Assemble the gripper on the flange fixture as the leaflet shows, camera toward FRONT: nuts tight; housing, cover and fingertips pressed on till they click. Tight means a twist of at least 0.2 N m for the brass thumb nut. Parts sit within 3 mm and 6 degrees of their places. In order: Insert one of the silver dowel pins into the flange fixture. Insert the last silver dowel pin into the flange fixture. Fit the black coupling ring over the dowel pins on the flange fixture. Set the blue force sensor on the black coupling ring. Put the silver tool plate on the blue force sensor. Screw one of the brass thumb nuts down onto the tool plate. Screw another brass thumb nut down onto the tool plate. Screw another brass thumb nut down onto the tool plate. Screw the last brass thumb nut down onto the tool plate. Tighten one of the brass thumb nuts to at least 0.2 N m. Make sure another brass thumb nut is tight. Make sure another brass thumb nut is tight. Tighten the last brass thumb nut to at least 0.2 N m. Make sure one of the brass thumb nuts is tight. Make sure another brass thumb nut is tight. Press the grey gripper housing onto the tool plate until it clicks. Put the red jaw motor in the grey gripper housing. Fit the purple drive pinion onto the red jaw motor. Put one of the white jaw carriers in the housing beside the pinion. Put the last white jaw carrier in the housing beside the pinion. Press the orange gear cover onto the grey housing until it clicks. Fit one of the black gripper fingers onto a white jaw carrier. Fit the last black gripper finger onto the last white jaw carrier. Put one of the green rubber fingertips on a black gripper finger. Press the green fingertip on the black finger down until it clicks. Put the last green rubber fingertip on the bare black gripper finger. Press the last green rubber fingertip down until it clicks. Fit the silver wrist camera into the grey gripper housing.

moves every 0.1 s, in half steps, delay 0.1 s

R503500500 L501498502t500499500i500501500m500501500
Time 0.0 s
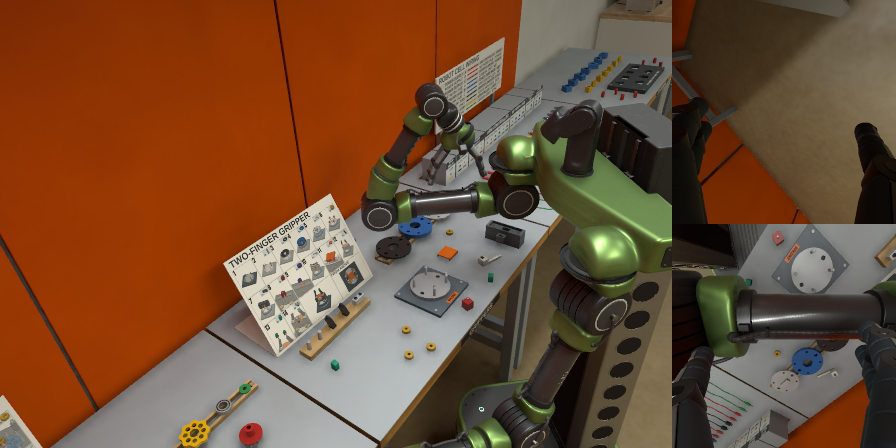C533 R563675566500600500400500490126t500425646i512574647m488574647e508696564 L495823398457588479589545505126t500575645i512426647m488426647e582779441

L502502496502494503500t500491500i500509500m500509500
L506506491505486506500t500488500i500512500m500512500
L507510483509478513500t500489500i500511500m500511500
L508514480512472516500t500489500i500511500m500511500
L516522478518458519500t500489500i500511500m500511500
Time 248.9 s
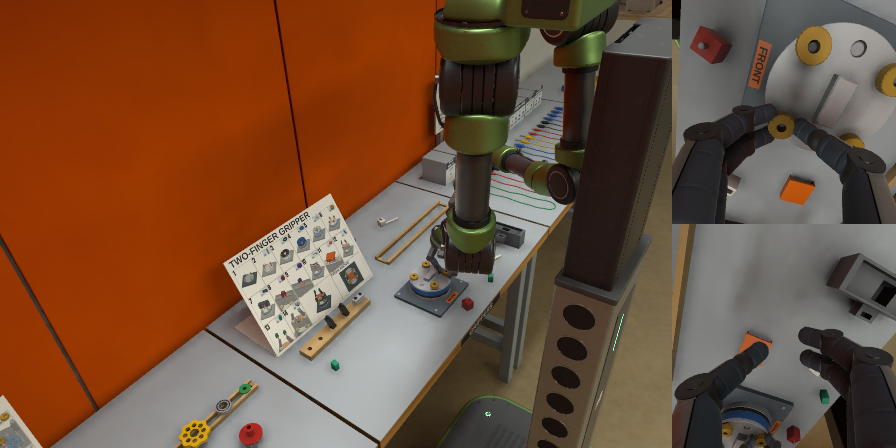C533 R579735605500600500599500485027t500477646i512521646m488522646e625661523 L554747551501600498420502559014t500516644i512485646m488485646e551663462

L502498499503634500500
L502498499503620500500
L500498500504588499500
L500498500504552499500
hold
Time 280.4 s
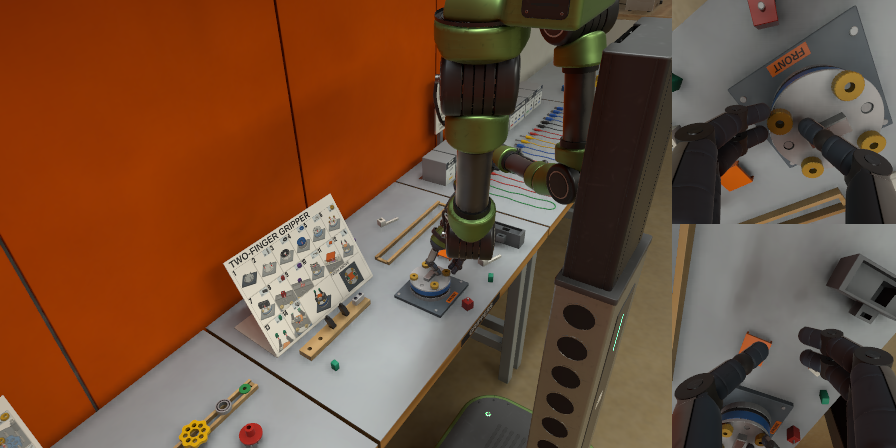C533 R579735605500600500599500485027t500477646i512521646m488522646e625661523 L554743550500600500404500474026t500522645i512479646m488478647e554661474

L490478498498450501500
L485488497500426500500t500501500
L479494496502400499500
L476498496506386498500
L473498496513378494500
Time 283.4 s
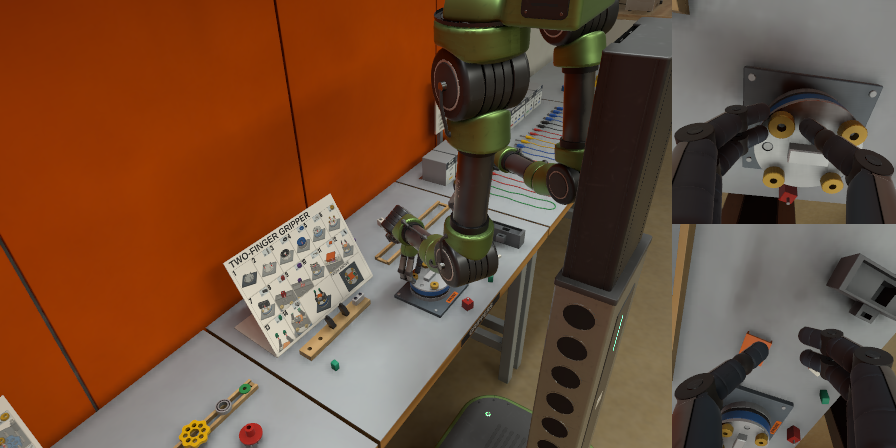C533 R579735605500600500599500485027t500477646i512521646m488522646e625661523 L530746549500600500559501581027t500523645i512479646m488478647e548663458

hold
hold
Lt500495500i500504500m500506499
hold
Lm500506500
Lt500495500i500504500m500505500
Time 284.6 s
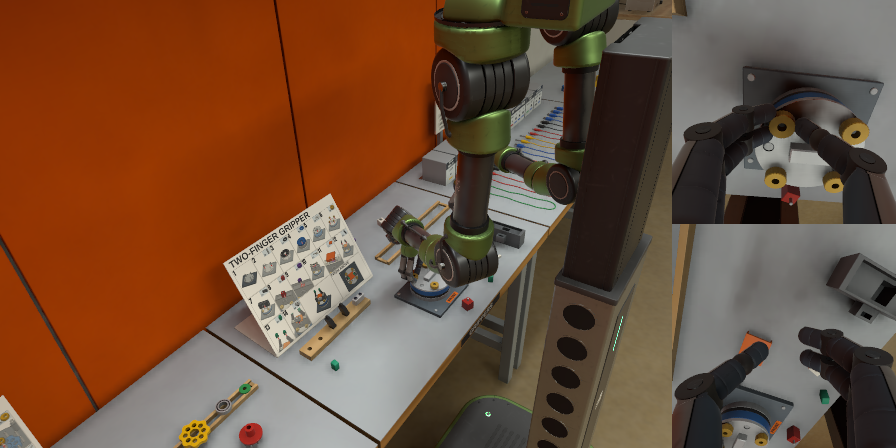C533 R579735605500600500599500485027t500477646i512521646m488522646e625661523 L530747549500600500565500576015t500517645i512485646m488484646e548663460

L502498499500552500500t500476488i500517492m500519492
L502498499500546500500t500474487i500519492m500522491
L502498499500540500500t500472485i500522490m500524489
L500498500500534500500t500471483i500523489m500525488
L500498500500530500500
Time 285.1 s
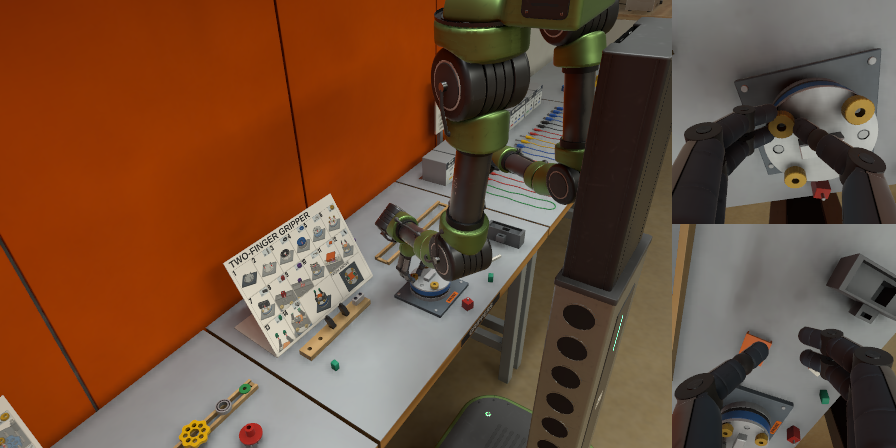C533 R579735605500600500599500485027t500477646i512521646m488522646e625661523 L531747549500600500586500552013t500516644i512486646m488485646e546662464

L499496498500526500500t500471484
L499496498500524500500
L499496498500518500500
L499498498502514499500
L499498498502510499500
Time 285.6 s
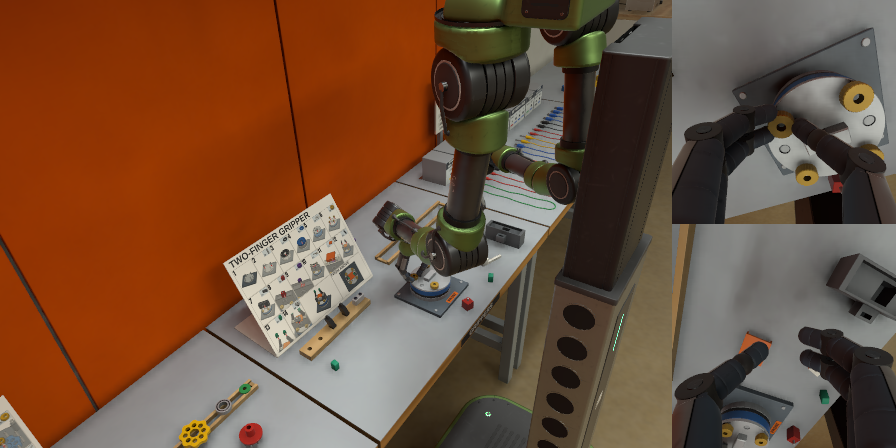C533 R579735605500600500599500485027t500477646i512521646m488522646e625661523 L531747549500600500593500537013t500515644i512486646m488485646e545662467

L500496500502510499500
L500496500500510500500
L500496500500510500500
L500498500500508500500
L500498500500508500500
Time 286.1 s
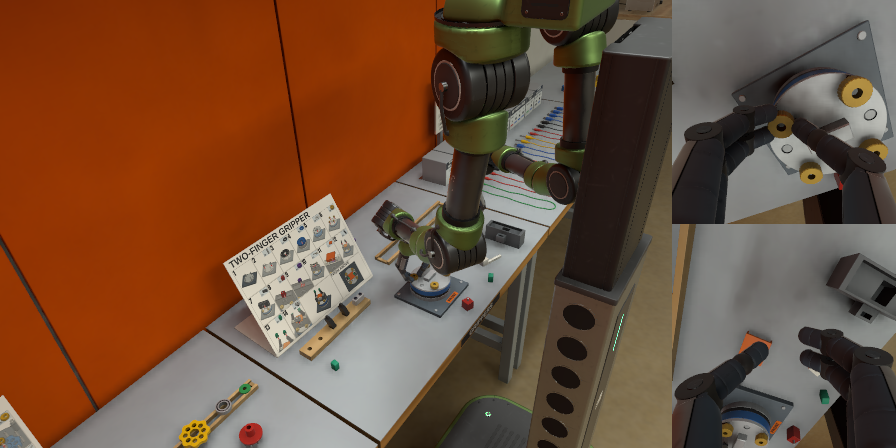C533 R579735605500600500599500485027t500477646i512521646m488522646e625661523 L531747549500600500595500531013t500515644i512486646m488485646e544662468

L500496500501510502500
L500496500501510502500
L500496500500510500500
L500496500502510499500
L500498500502510499500
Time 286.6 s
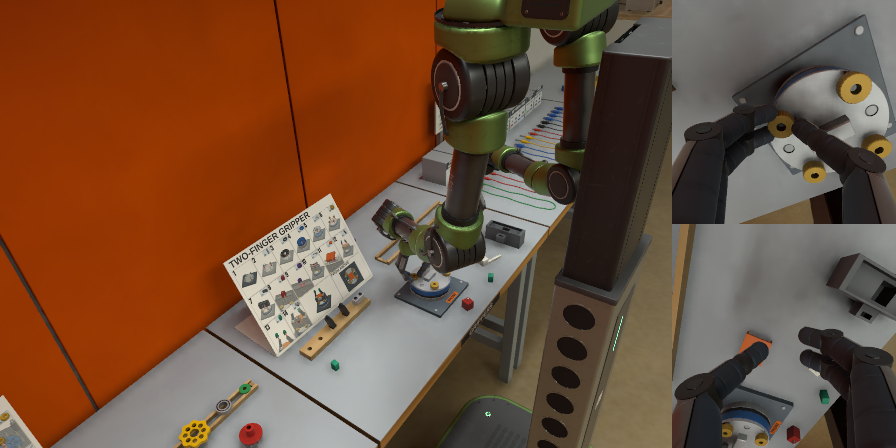C533 R579735605500600500599500485027t500477646i512521646m488522646e625661523 L531747549500600500597500526013t500515644i512485646m488485646e544662469

L500498500502510499500
L500496500500508500500
L500496500500508500500
L500496500500510500500
hold
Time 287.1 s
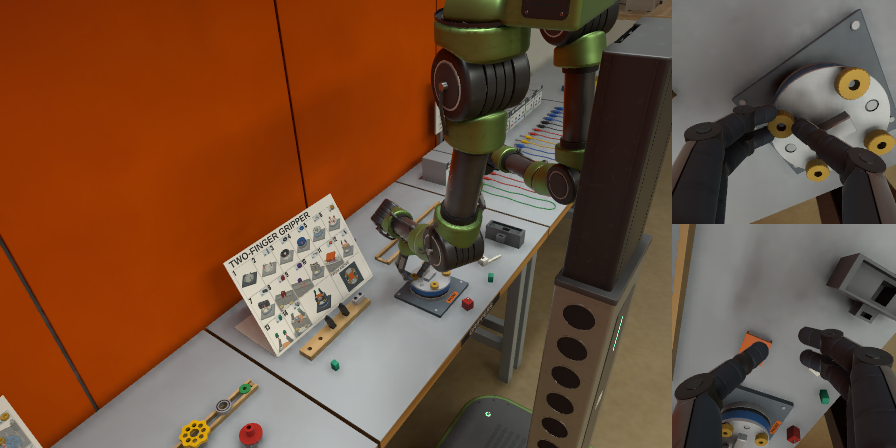C533 R579735605500600500599500485027t500477646i512521646m488522646e625661523 L531747549500600500598500521013t500515644i512485646m488485646e544661470

hold
hold
L502498499500500500500
hold
hold
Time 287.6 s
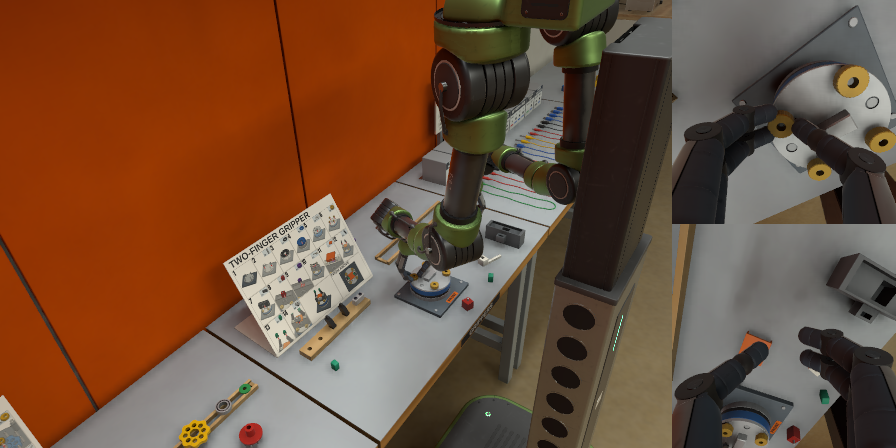C533 R579735605500600500599500485027t500477646i512521646m488522646e625661523 L531747549500600499598500519013t500515644i512485646m488485646e544661470

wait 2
Lt500484493i500513495m500515494
Lt500498500i500501500m500502500
Lt500501500i500499500m500499500
Lt500502500i500498500m500497500
Lt500503499i500497499m500497499
hold
L500500497m500498500
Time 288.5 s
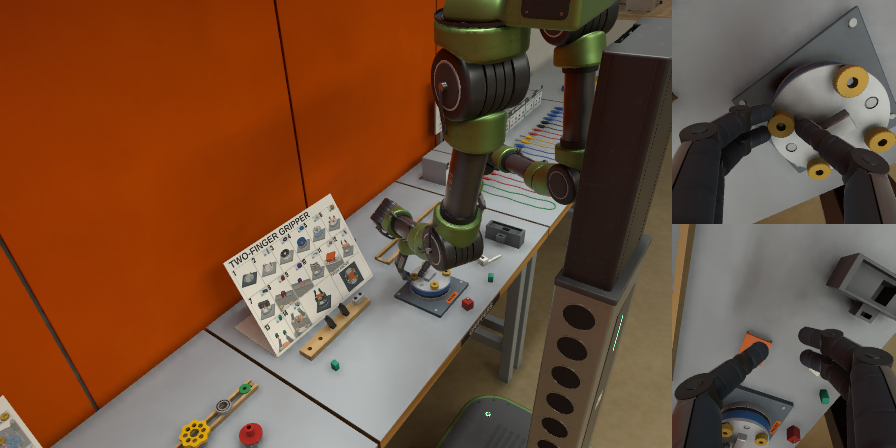C533 R579735605500600500599500485027t500477646i512521646m488522646e625661523 L531747549500600499598500518021t500519644i512481645m488481646e544661470

Li500499500m500499500
hold
Lt500501501i500499501m500499500
Lt500502501i500498501
Lt500502501m500499500
Lt500502501
Lm500499500
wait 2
L500498500501472502500
L500498500501444502500
L499498498503420500500
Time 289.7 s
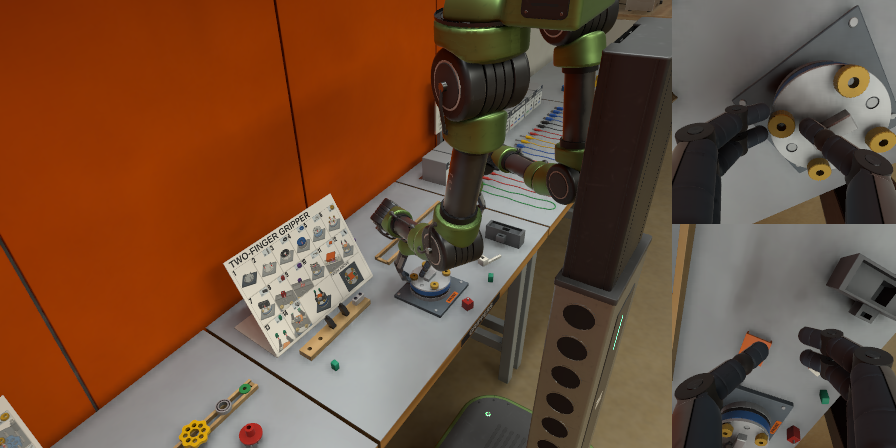C533 R579735605500600500599500485027t500477646i512521646m488522646e625661523 L531747549500600500597500524027t500523646i512479646m488478646e544662468

L499498498502410499500
L499498498502408499500
L500498500502412499500
L500498500503438500500
L502500499501464502500
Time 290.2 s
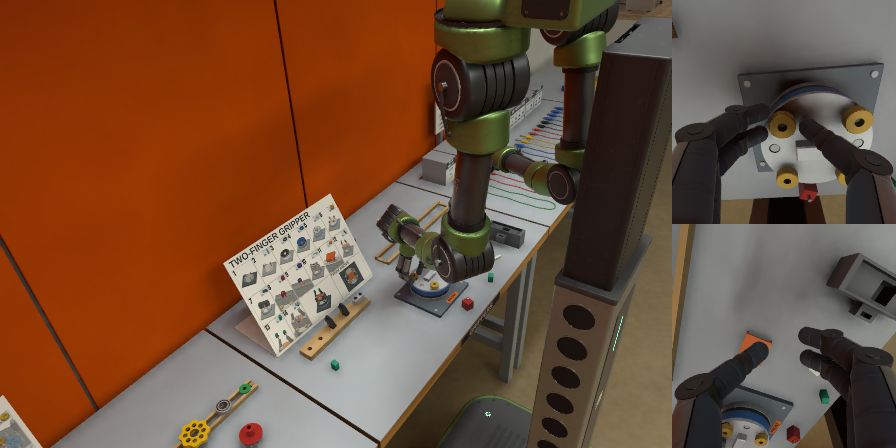C533 R579735605500600500599500485027t500477646i512521646m488522646e625661523 L530747549501600500566500575027t500523646i512479646m488478646e548663459

hold
hold
hold
L500498497
Lt500495500i500504500m500504500
hold
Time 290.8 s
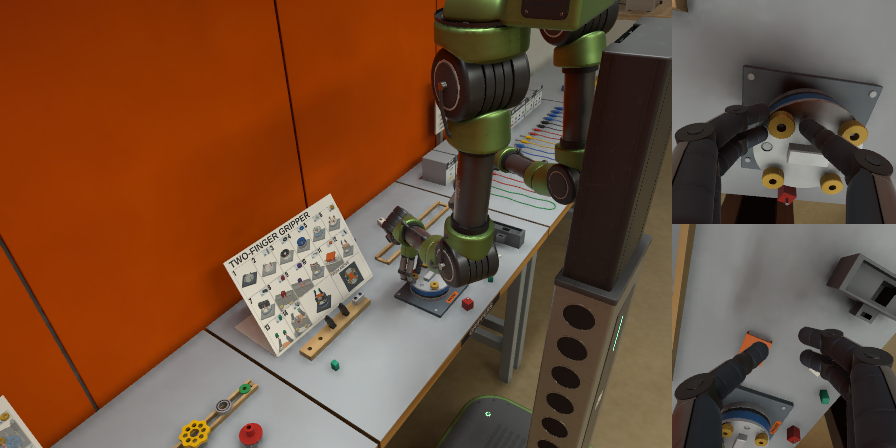C533 R579735605500600500599500485027t500477646i512521646m488522646e625661523 L530747549500600500558500581027t500522646i512479646m488478646e549663458

Lt500495500i500504500m500504500
Lt500495500i500504500m500504500
Lt500499500i500504500m500504500
Li500504500m500499500
L502500499500508500500t500493498i500504499m500504499
L502500499500524500500t500480491i500512495m500513495
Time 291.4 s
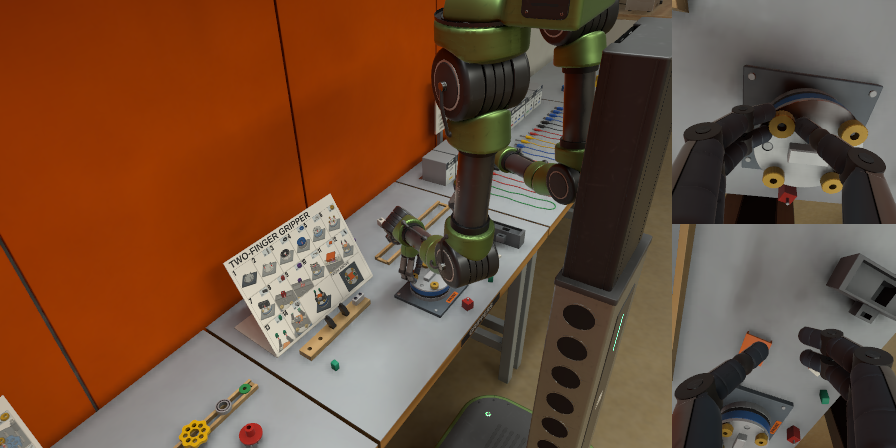C533 R579735605500600500599500485027t500477646i512521646m488522646e625661523 L530747549500600500558500581018t500518646i512484647m488482647e549663458

L502500499500536500500t500471485i500520491m500522491
L500498497500540500500t500477489i500516493m500518493
L500498497500538500500t500475487i500518492m500520492
L500498497502534499500t500473485i500520490m500522490
L500498497502530499500t500470483i500522489m500524489
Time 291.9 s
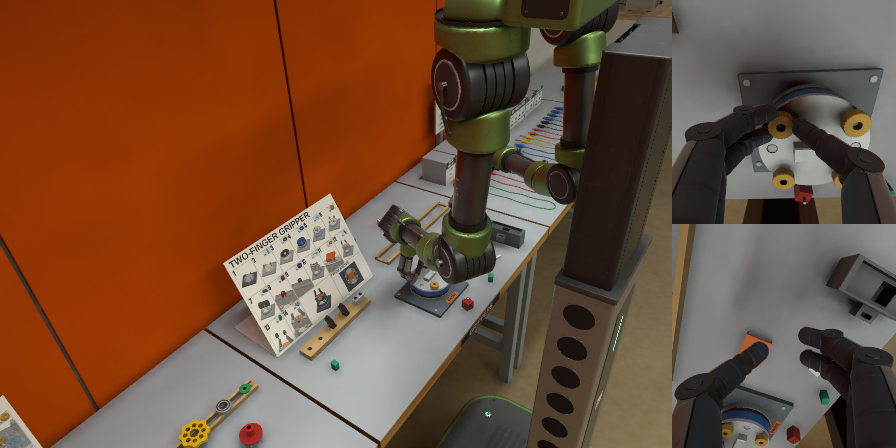C533 R579735605500600500599500485027t500477646i512521646m488522646e625661523 L531747549500600500575500566014t500515645i512486646m488484646e547663462

L500498497500528500500
L500498497500524500500
L499498498500520500500i500523489
L499498498500514500500
L499498498500512500500
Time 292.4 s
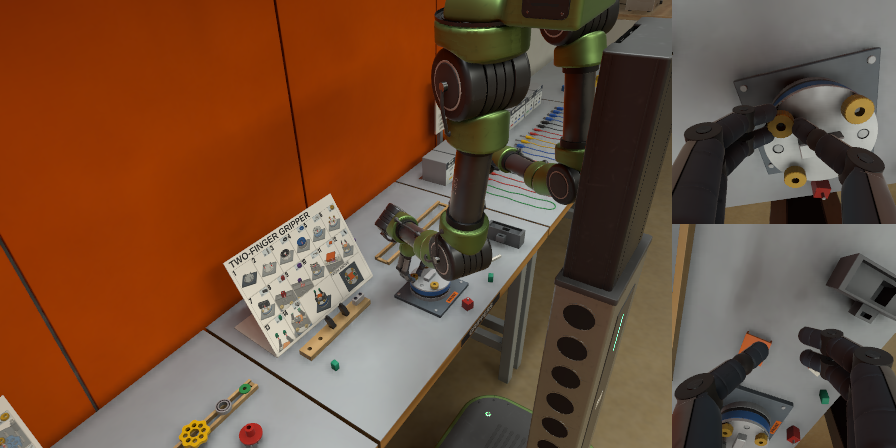C533 R579735605500600500599500485027t500477646i512521646m488522646e625661523 L531747549500600500584500554013t500515645i512485646m488485646e546662464

L499498498500510500500
L499498498500510500500
L499498498500510500500
L499498498500510500500
L499498498503512500500
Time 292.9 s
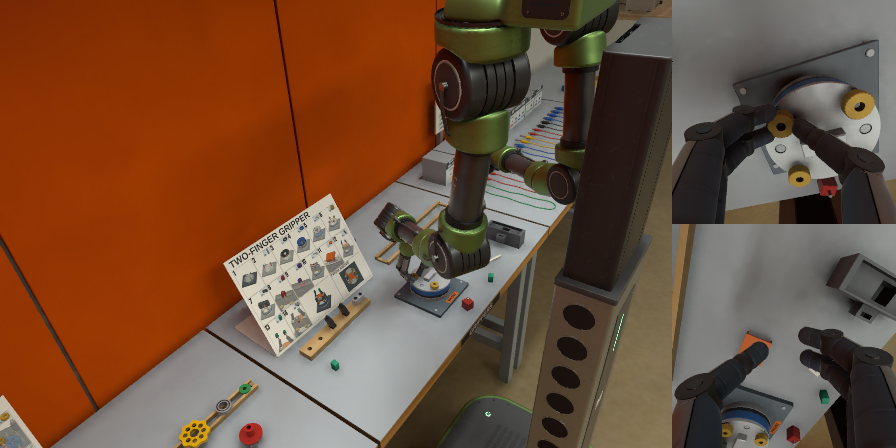C533 R579735605500600500599500485027t500477646i512521646m488522646e625661523 L531747549500600500587500549013t500515645i512485646m488485646e546662465

L499498498503512500500
L499498498501510502500
L499498498500510500500
L499498498500512500500
L499498498500518500500
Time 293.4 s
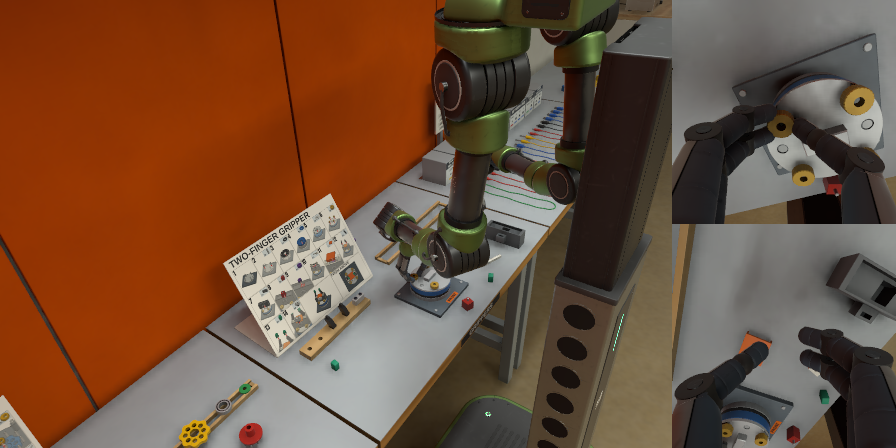C533 R579735605500600500599500485027t500477646i512521646m488522646e625661523 L531747549500600500590500543013t500515645i512485646m488485646e545662466

L500498500500520500500
hold
hold
hold
hold
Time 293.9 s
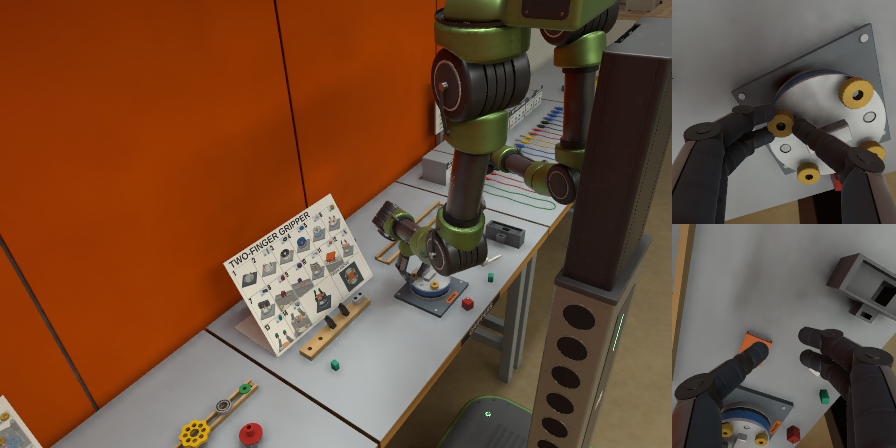C533 R579735605500600500599500485027t500477646i512521646m488522646e625661523 L531747549500600500593500535013t500515645i512485646m488485646e545662467

Lt500484493i500513495m500511495
Lt500501500i500501500m500501500
Lt500502500i500499500m500499500
L498498501t500503500i500498500m500497500
L498498501t500503500i500497500m500496500
Li500497500m500497500
Lt500502500m500498500
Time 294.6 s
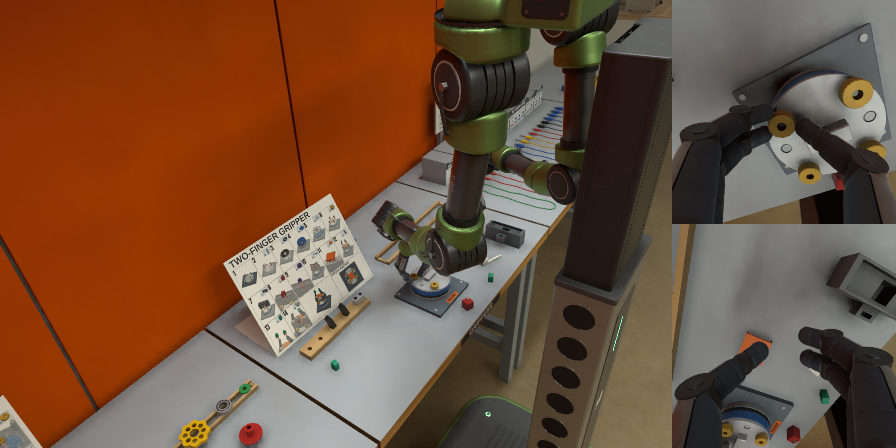C533 R579735605500600500599500485027t500477646i512521646m488522646e625661523 L531747549500600500594500535021t500519645i512481646m488481646e545662467

hold
Lt500501500m500499500
Lt500502500i500499500m500499500
Lm500499500
Lm500499500
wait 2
L500484497
L502472496
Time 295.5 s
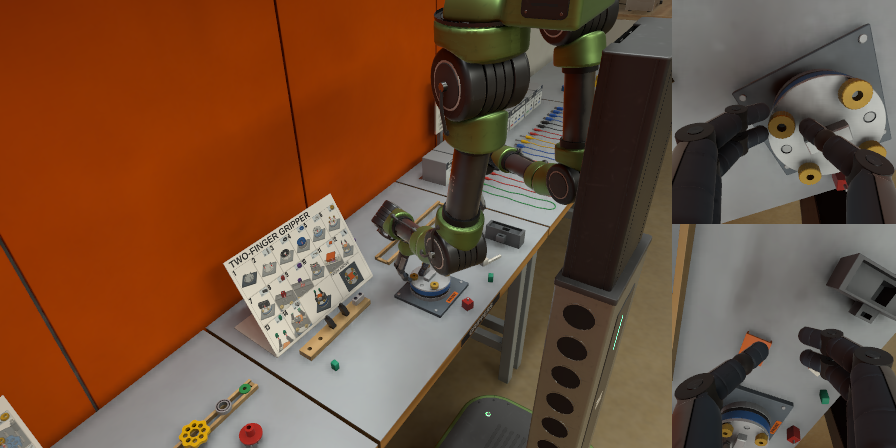C533 R579735605500600500599500485027t500477646i512521646m488522646e625661523 L531747549500600500594500534027t500522645i512479646m488479646e545662467

L507464492500496500500
L516466485500490500500
L536476471500480500500
L553488457500470500500
L562496450500464500500
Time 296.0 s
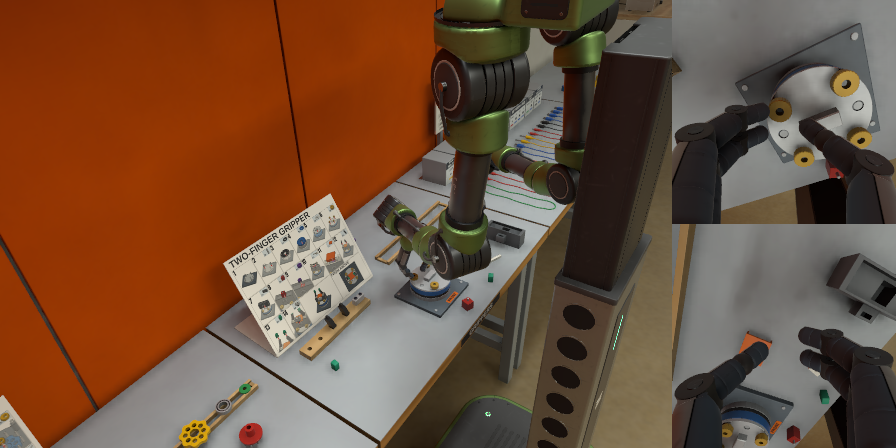C533 R579735605500600500599500485027t500477646i512521646m488522646e625661523 L534741546500600500591500540027t500522645i512479646m488479646e548663460

L561500448500464500500
L549510458502472499500
L533520471502480499500
L519530485
L508534494
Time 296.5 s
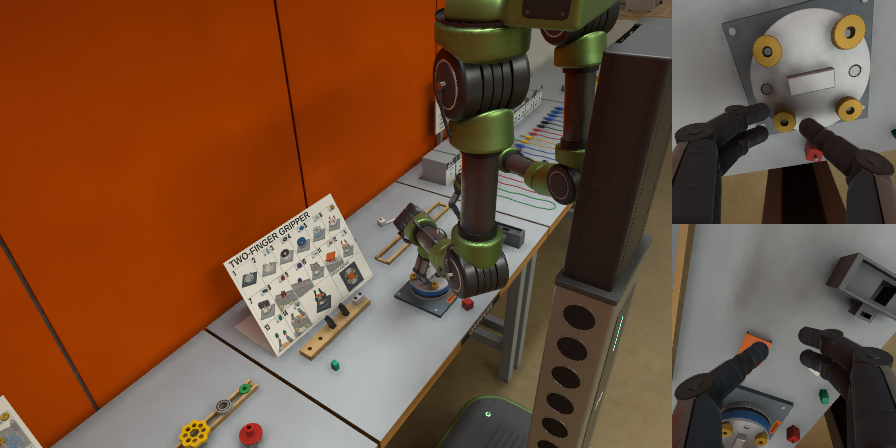C533 R579735605500600500599500485027t500477646i512521646m488522646e625661523 L544742538500600500581500558027t500522645i512479646m488479646e552662448

L503526497
L502516499
hold
hold
hold
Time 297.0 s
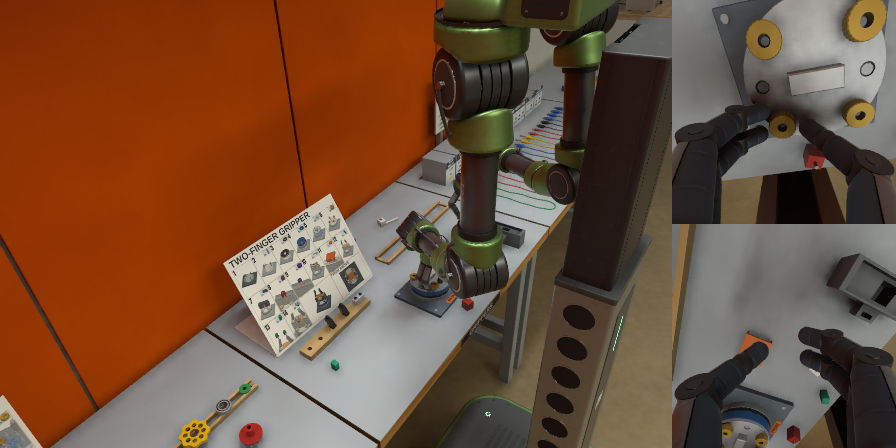C533 R579735605500600500599500485027t500477646i512521646m488522646e625661523 L544747538501600500581499559027t500522645i512479646m488479646e551663449

Lt500497500i500504500m500504500
Lt500496500i500505500
Lm500504500
Lt500496500i500505500m500504500
Lt500496500i500505500m500505500
Lt500501500i500505500m500499500
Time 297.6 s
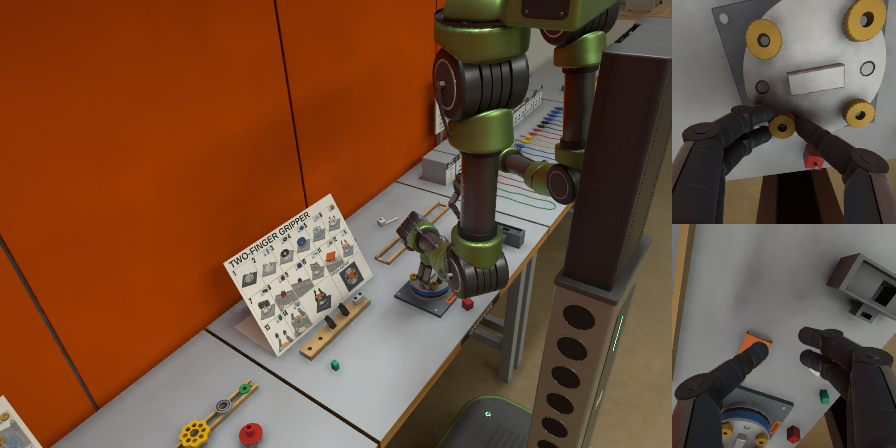C533 R579735605500600500599500485027t500477646i512521646m488522646e625661523 L544747538501600500581499559018t500519646i512485647m488482647e551663449

Lt500494498i500504498m500505498
Lt500482492i500513494m500514494
Lt500477489i500517492m500518493
Li500516493
L500498497501502502500
L500496497501516502500t500480491
L500496497501530502500i500516493
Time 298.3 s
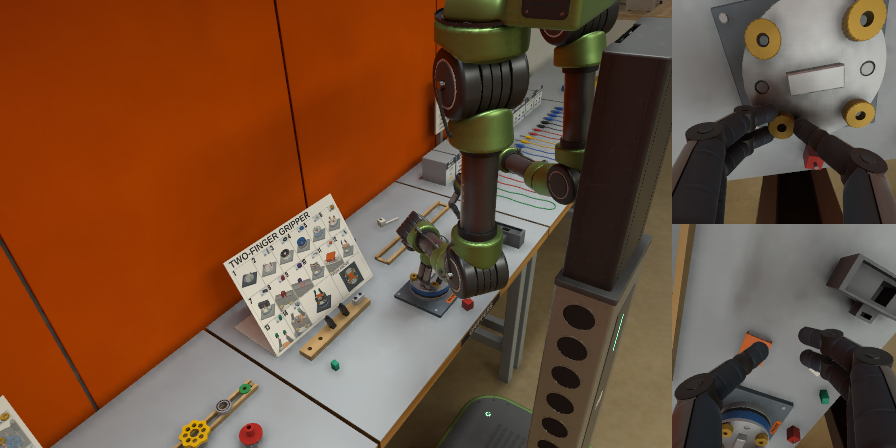C533 R579735605500600500599500485027t500477646i512521646m488522646e625661523 L544747538500600500581500558014t500516644i512486646m488484646e551663449

L502498499500538500500t500478490i500517493m500518493
L502498499500540500500t500477489i500519492m500519492
L502498499500536500500t500474486i500521490m500521490
L502496499500532500500t500472485i500523489m500523490
L502496499500528500500
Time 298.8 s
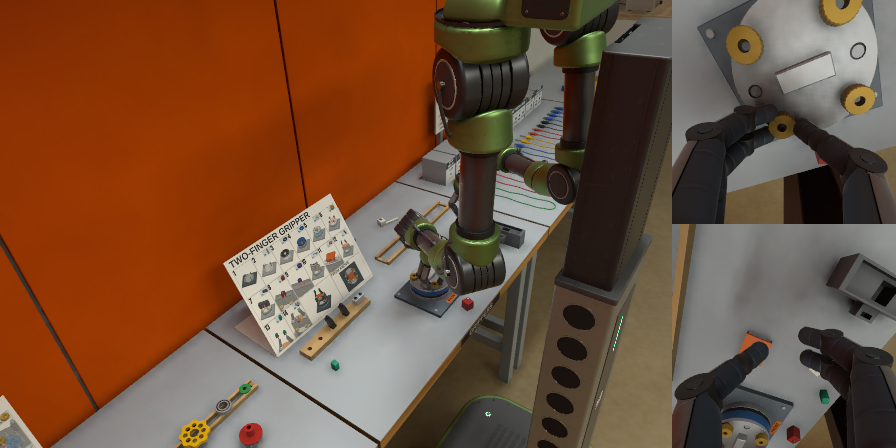C533 R579735605500600500599500485027t500477646i512521646m488522646e625661523 L544747538500600501593500538013t500516644i512486646m488485646e550663453

L499496498500526500500
L499496498500520500500
L500496500500516500500
L500496500500512500500
L500496500500510500500
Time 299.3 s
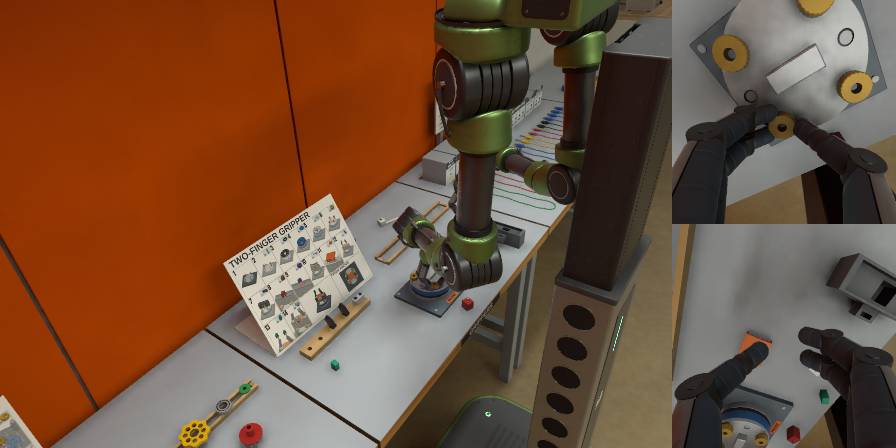C533 R579735605500600500599500485027t500477646i512521646m488522646e625661523 L544747538500600500597500524013t500516644i512486646m488485646e550663455

L500496500500510500500
L502496499500510500500
L502498499500510500500
L500498497502510499500
L500496497502510499500
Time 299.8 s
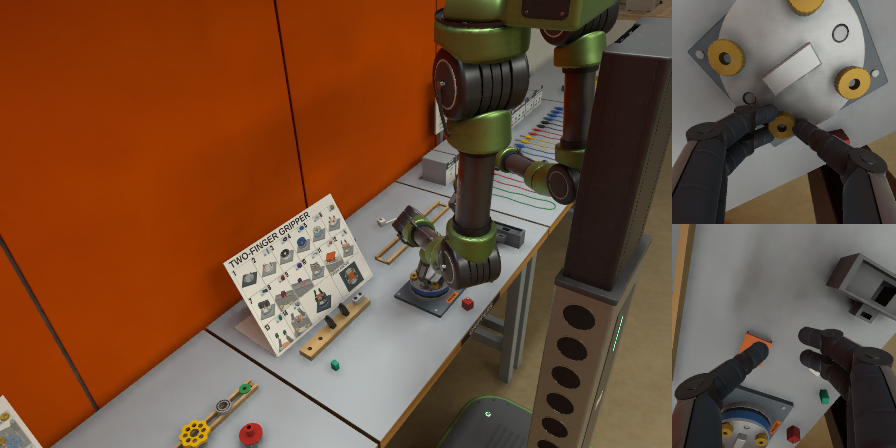C533 R579735605500600500599500485027t500477646i512521646m488522646e625661523 L544747538499600500598501518013t500516644i512486646m488485646e549663456

L500496497500510500500
L502498499500510500500
L502498499500512500500
L500496497500516500500
L500496497500520500500
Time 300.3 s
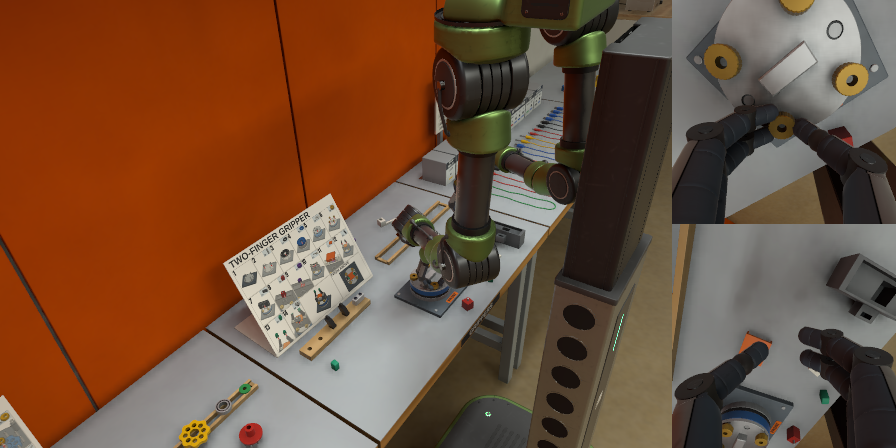C533 R579735605500600500599500485027t500477646i512521646m488522646e625661523 L544747538500600500599500512013t500516644i512486646m488485646e549663457

L502500499500498500500
hold
hold
L500498497m500524488
hold
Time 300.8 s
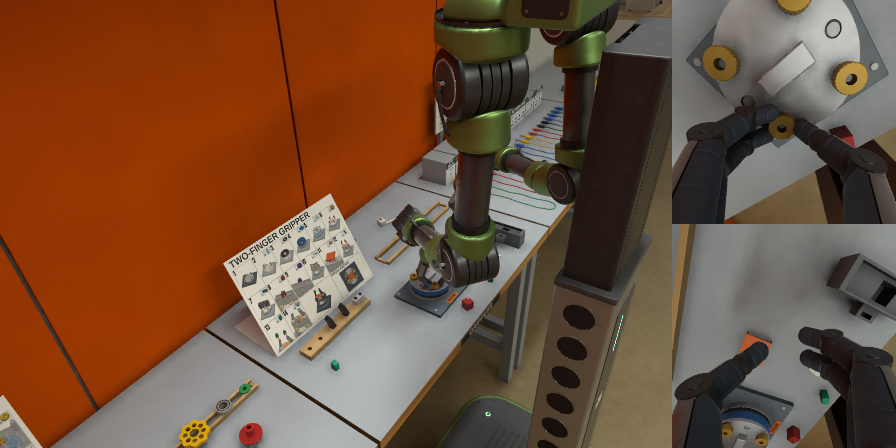C533 R579735605500600500599500485027t500477646i512521646m488522646e625661523 L544747538499600500599501512013t500516644i512487646m488485646e549663457

Lt500481492i500515494m500516494
Lt500495498i500504499m500504499
Lt500501500i500499500m500499500
Lt500502500i500498500m500498500
Lt500503500i500497500m500497500
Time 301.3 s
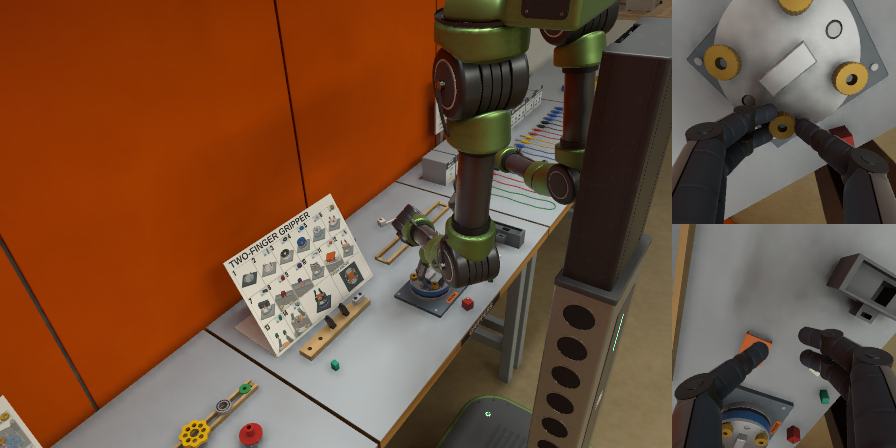C533 R579735605500600500599500485027t500477646i512521646m488522646e625661523 L544747538500600500599500512018t500519645i512484646m488482646e549663457

Lm500497500
Li500498500
hold
Li500497500m500498500
Lt500501501i500496500
Lt500502501
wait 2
L502484499
L500468500
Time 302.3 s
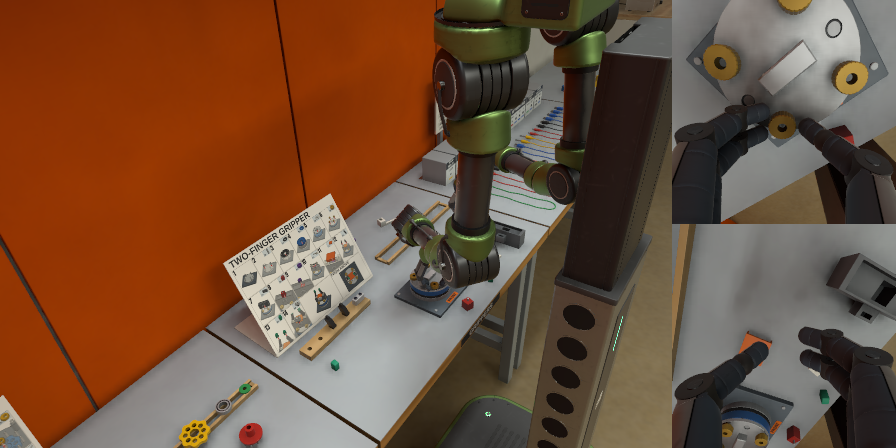C533 R579735605500600500599500485027t500477646i512521646m488522646e625661523 L544747538500600500599500512026t500522645i512479646m488479647e549663457

L500462510
L497466525500504500500
L494478556500508500500
L489486588500512500500
L487494605500514500500
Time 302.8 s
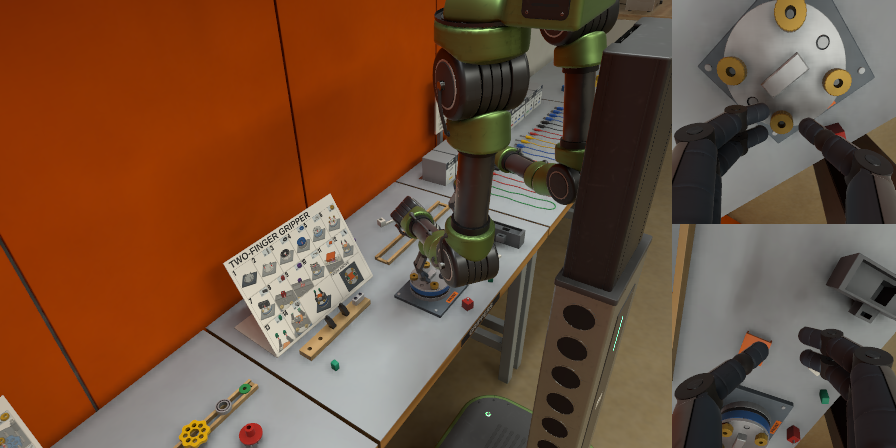C533 R579735605500600500599500485027t500477646i512521646m488522646e625661523 L544741543500600500600500510027t500522645i512479646m488479647e548662463

L487498605500514500500
L489506586500512500500
L494516559502508499500
L497528531
L499534511
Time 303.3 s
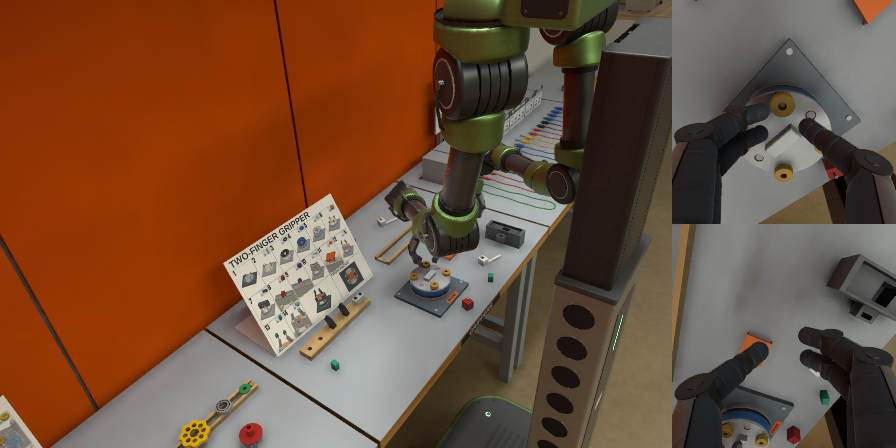C533 R579735605500600500599500485027t500477646i512521646m488522646e625661523 L542742561500600500600500502027t500522645i512479646m488478647e543659482

L500526503
hold
hold
hold
L500500497
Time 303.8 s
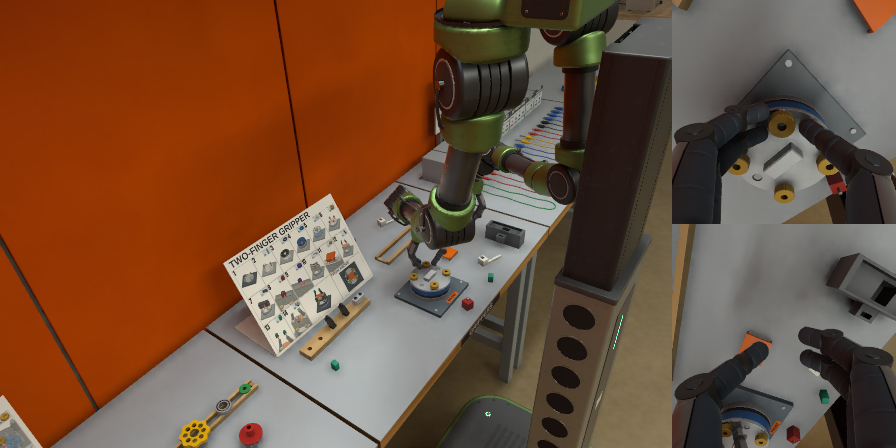C533 R579735605500600500599500485027t500477646i512521646m488522646e625661523 L541746562500600501600500501027t500522645i512479646m488478647e543658484

hold
Lt500495500i500504500m500505500
hold
Li500504500m500505500
Lt500495500i500504500m500505500
Lt500501500i500504500m500501500
Lt500501500i500504500
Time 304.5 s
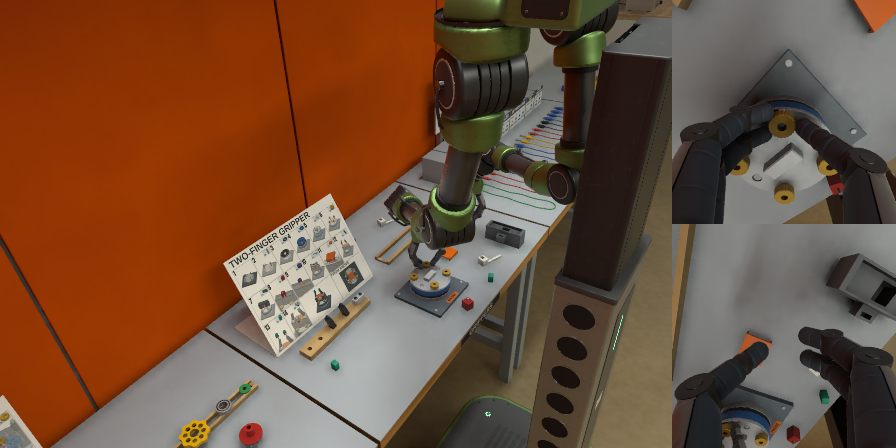C533 R579735605500600500599500485027t500477646i512521646m488522646e625661523 L541747562500600501600500501018t500519646i512483647m488483647e543658484

L500500497500510500500t500493498i500503499m500506498
L500500497498524501500t500480491i500512495m500515494
L502500499498536501500t500475488i500516493m500519492
L500498497498540501500i500516493
L500498497500538500500t500475488i500519492m500520492
L500498497500534500500t500473485i500521490m500522490
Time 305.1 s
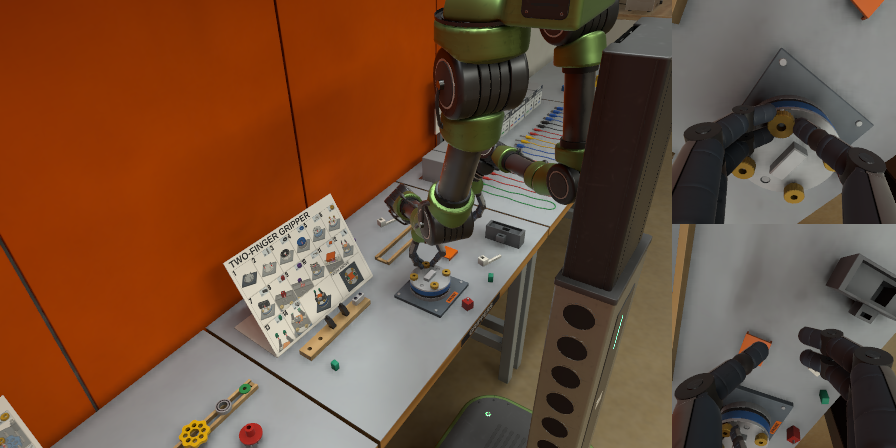C533 R579735605500600500599500485027t500477646i512521646m488522646e625661523 L542747562500600500599500483014t500516645i512485646m488485646e542657488

L500498497500530500500t500470483i500523489m500524489
L502498499500528500500m500523489
L500498500500524500500t500471484i500524489
L500498500500518500500
L500498500500514500500
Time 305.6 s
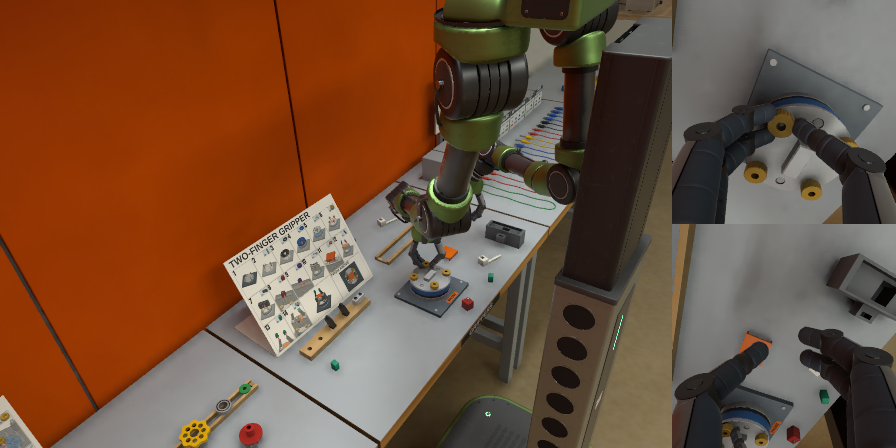C533 R579735605500600500599500485027t500477646i512521646m488522646e625661523 L541747562499600500594500465013t500515644i512485646m488486646e542655491

L500498500502510499500
L500498500502510499500
L500498500502510499500
L500498497500500500500
hold
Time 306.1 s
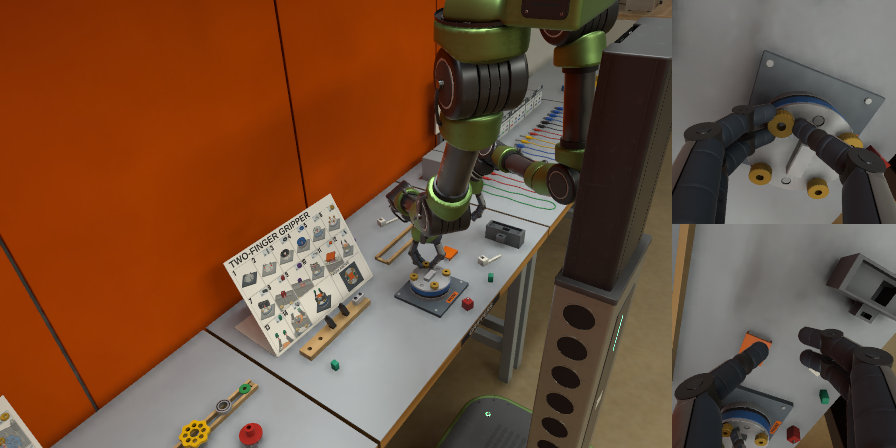C533 R579735605500600500599500485027t500477646i512521646m488522646e625661523 L541747561500600500591500459013t500515644i512485646m488486646e542655492

hold
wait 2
Lt500476488i500520491m500518492
Lt500491496i500508497m500507497
Lt500501500i500499500m500499500
Lt500502500i500498500m500498500
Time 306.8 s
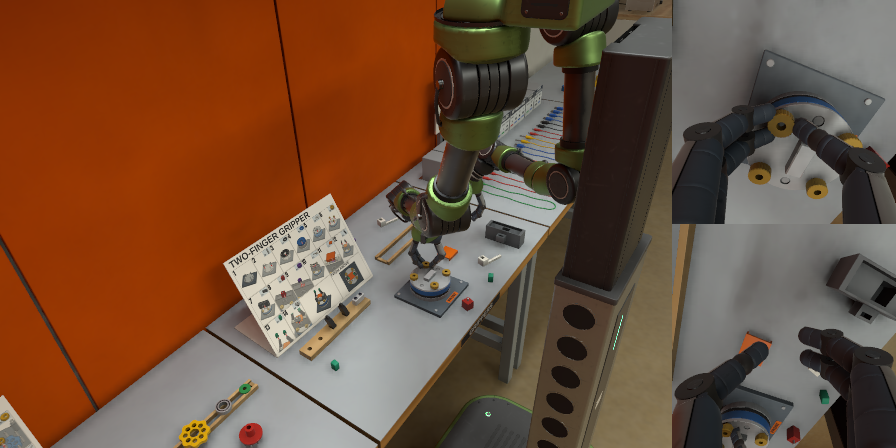C533 R579735605500600500599500485027t500477646i512521646m488522646e625661523 L541747561500600500592500461015t500516644i512483646m488485646e542655491

L502500499t500503500i500497500m500497500
Lt500503500i500497500m500497500
Lm500497500
Lt500501500
hold
Lm500499500
Lt500501500i500499500m500499500
Lt500502501m500498500
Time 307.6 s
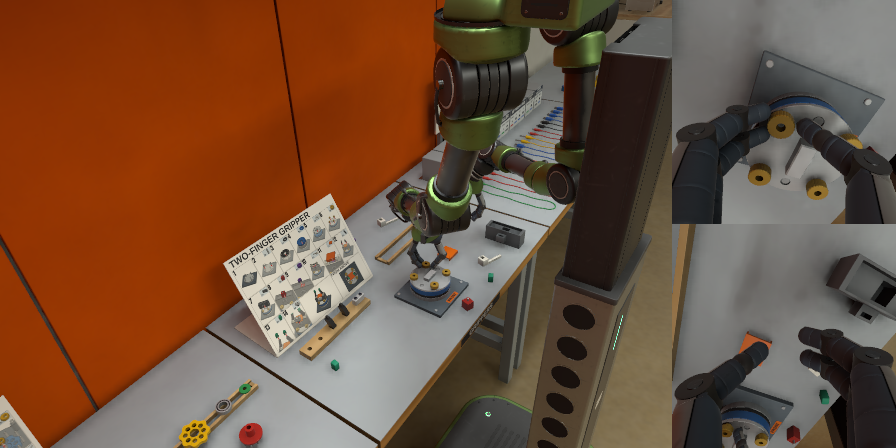C533 R579735605500600500599500485027t500477646i512521646m488522646e625661523 L542747562500600500592500461026t500522645i512479647m488479646e542655491

hold
Lt500502501
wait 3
R516494495500502500500t500498500i500502500m500502500 L500482497
R535490492500508500500t500490500i500510500m500510500 L498466494
R567492500500522500500t500482500i500519500m500518500 L485450481503504500500
R594500509500540500500t500476500i500525500m500525500 L468446464507510502500
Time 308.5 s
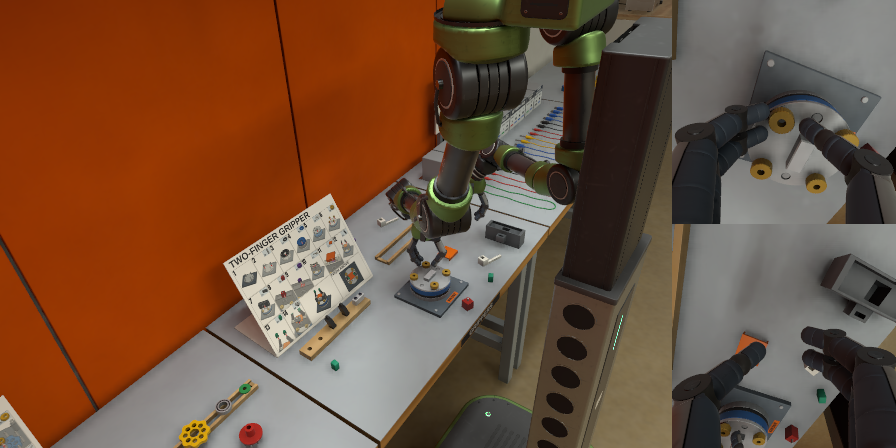C533 R584734605499600500598500481043t500469646i512529647m488529647e625660520 L541743561500600500592500460027t500523646i512479647m488478646e542656489

R616516520500556500500t500473500i500528500m500528500 L443446451516518507500
R624528520502564499500t500472500i500528500m500528500 L419448447524524514500
R617540514500560497500t500472500i500528500m500528500 L392446443533530522500
R601544504500550497500t500481499 L373444441538534528500
R573544495500536497500t500489499i500511499m500511499 L363442428536542535500
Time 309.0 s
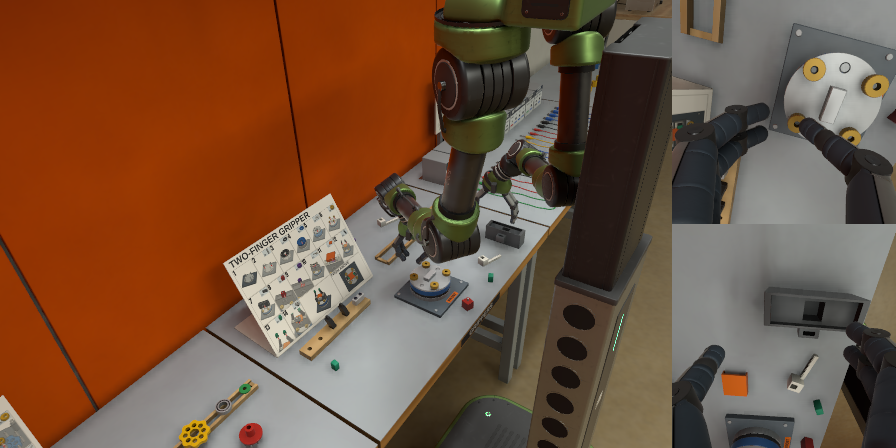C533 R606739608499600500584501446126t500428646i512571647m488571647e618659516 L524732552492598518583517447027t500523646i512479647m488478646e544661471

R547540491500522497500t500497499 L362442418527548540500
R525528493 L368444403515554541500
L375448393504558543500
L382450382493558542500
L390452373483558539500
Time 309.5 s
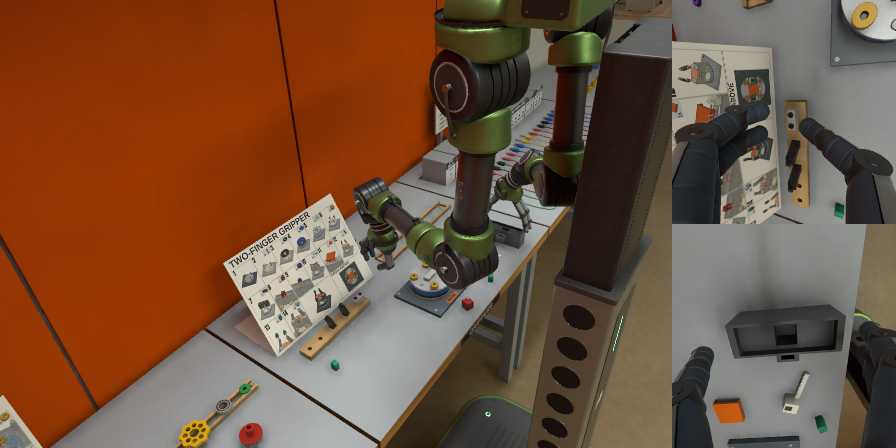C533 R612745607500600500579500438126t500425645i512574647m488574646e615659516 L498721534477591536552542426027t500523646i512479647m488478646e549663456

L399452365474556534500
L408454361469554528500
L419454355464550522500
L429454349459544515500
L440452343458540508500
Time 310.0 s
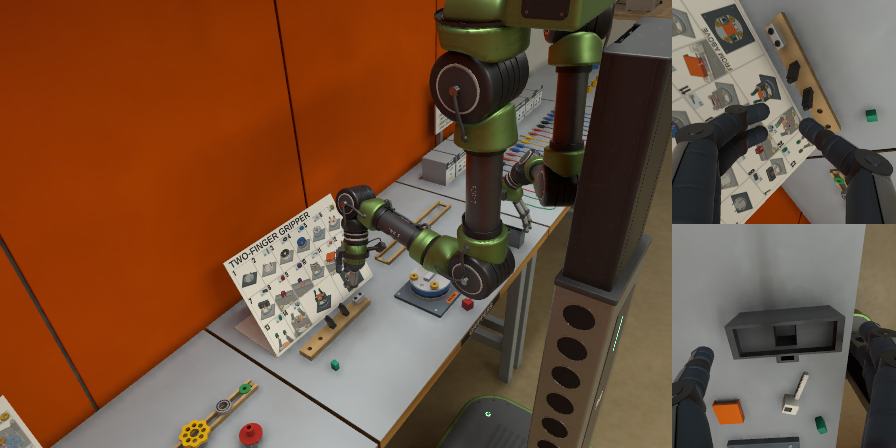C533 R612745607500600500579500438126t500425645i512574647m488574646e616659516 L479712507473592528514532406027t500523646i512479647m488478646e556662450

L450452340457534504500
L461452336459530494500
L472454335462526487500
L487454334465520479500
L497454338471516474500
